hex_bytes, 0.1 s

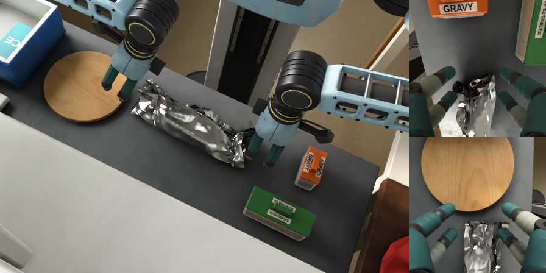R -79 751 486, -25 96 12, 45 0 89, 56, tips 19 -35 131, 19 37 131, -19 35 131, -19 -36 131. L 198 747 353, 0 100 0, -45 0 -89, 54, tips 18 35 131, 19 -35 131, -19 -36 131, -19 36 131. Base. Camera 834, 9 90 43, 99 -11 0

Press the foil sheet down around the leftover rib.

7DB7F88688008607FFB1280082A8018007DA8008007D780180082A801819805876800800800B678007D78018008278008008298018007D6801800800800
